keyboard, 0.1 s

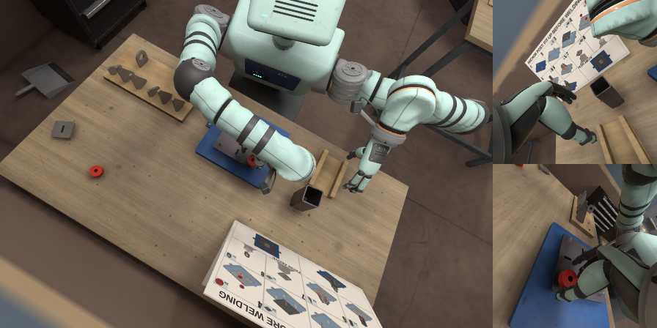R 94 625 215, -1 100 0, -61 0 79, 41, tips 13 8 106, 17 76 107, 3 47 90. L 322 506 150, 0 100 0, 21 0 98, 68, tips 13 1 104, 17 -79 105, 3 -80 105. Base. Camera 690, 11 95 30, 99 -12 0

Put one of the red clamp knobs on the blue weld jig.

R> f1 s1 z17 thumb 0 -2 -1 middle 0 0 -1 L> f1 s1 x1
